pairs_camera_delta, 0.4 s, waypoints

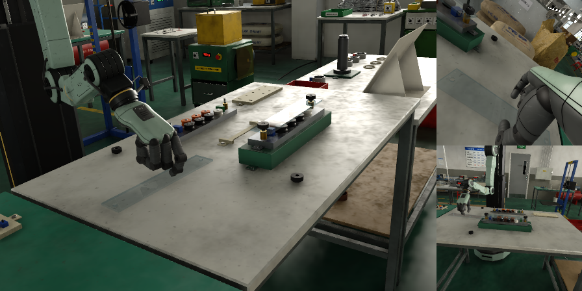R -128 58 984, 6 93 37, 77 19 -61, 33, tips 21 20 133, 21 93 135, 8 53 90, -13 49 80. Base. Camera 435, -6 -93 -37

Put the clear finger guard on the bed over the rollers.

position x=+0 y=+3 z=+1 grip=+1 thumb thumb_x=-1 thumb_y=+0 thumb_z=+0 index index_x=+0 index_y=+0 index_z=+0 middle middle_x=+0 middle_y=+0 middle_z=+0 ring ring_x=+0 ring_y=+0 ring_z=+0 | base forward=+1 left=+0 turn_left=+0.0
